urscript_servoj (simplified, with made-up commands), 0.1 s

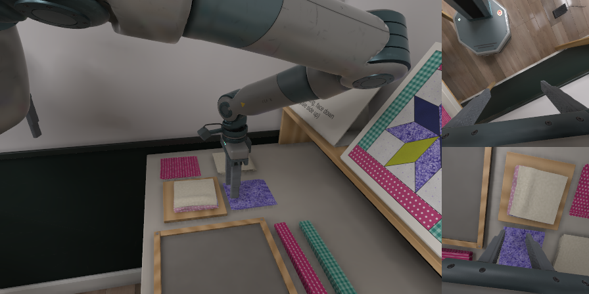R joints 62 61 -103 109 -118 60 -53, 456 -372 58, 0 0 -100, 94 35 0, 52. L joints 25 43 -34 128 55 -115 54, 443 276 194, 0 0 -100, 0 100 0, 128. Torso joints 859. Base. Camera -222 -438 598, 85 13 -51, 15 -99 1
right: servoj([1.0879, 1.0614, -1.8053, 1.9078, -2.0642, 1.0536, -0.9221])
right: rq_move(151)
left: servoj([0.4446, 0.7447, -0.5935, 2.2279, 0.9651, -1.9992, 0.9501])
left: rq_move(0)
set_torso([0.859])
set_base([0.000, 0.000, 0.0000])

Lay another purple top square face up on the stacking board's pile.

right: servoj([1.0629, 1.0856, -1.8085, 1.7622, -1.9996, 0.9615, -1.0921])
right: rq_move(141)
set_base([0.000, 0.000, 0.0004])
